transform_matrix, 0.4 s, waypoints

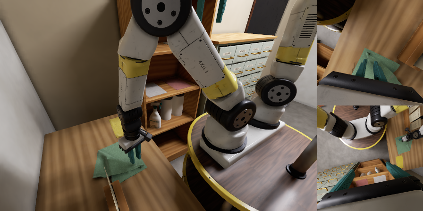R 355 30 1358, 0 0 -100, 0 100 0, 110. L 268 453 811, -1 0 -100, -28 96 0, 24. Camera -147 581 1363, 73 -44 -53, -51 -86 1
right matrix: -1.000 0.000 0.000 0.355 0.000 1.000 0.000 0.030 0.000 0.000 -1.000 1.358; gripper: 0.110
left matrix: -0.960 -0.279 -0.007 0.268 -0.279 0.960 -0.002 0.453 0.007 0.000 -1.000 0.811; gripper: 0.024

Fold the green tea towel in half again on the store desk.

right matrix: -1.000 0.000 0.002 0.355 0.000 1.000 0.001 0.030 -0.002 0.001 -1.000 1.358
left matrix: -0.713 -0.701 0.001 0.300 -0.701 0.713 0.002 0.542 -0.002 0.001 -1.000 0.828
